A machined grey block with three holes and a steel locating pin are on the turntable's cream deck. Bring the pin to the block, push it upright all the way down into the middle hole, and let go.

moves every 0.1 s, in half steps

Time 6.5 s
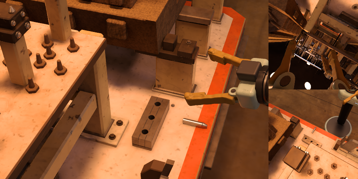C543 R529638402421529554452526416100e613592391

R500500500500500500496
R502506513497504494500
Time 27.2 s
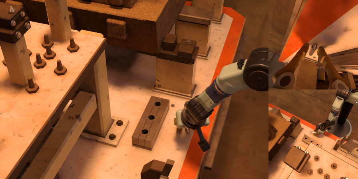C543 R534735457496585553400500492028e565645414

hold
hold
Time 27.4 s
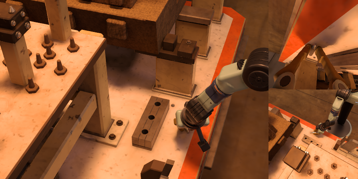C543 R534736457496585553400500492015e565645414

hold
hold
R500494500
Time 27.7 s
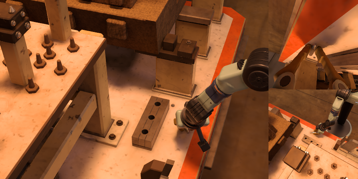C543 R534736457496585553400500492015e565645414

R500484500
R500470500
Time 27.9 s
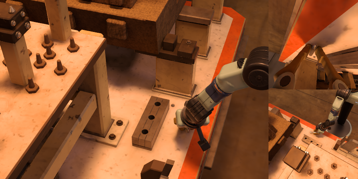C543 R534735457496585552400500492015e565643414

R500460500
R500456500
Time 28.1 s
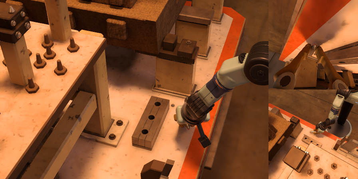C543 R534730457496585552400500492015e565640414

R500462500
R501474501
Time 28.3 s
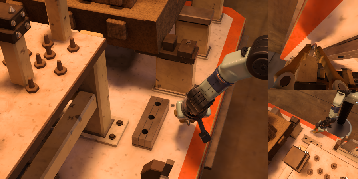C543 R534727457496585552400500492015e565636414

R501488501
R500496500
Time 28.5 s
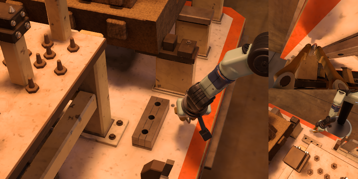C543 R534724457496585552400500492015e566634414

hold
hold
R492492500499510507500
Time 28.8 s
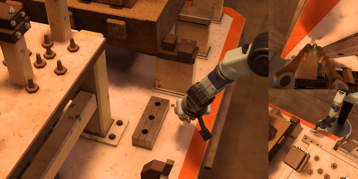C543 R534724457496585553400500492015e566634414

R480484501495522514500
R470474503491532522500
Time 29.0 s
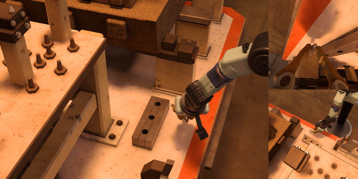C543 R532723457496586552400495500015e566634414

R462468503489538527500
R456464504483544533500
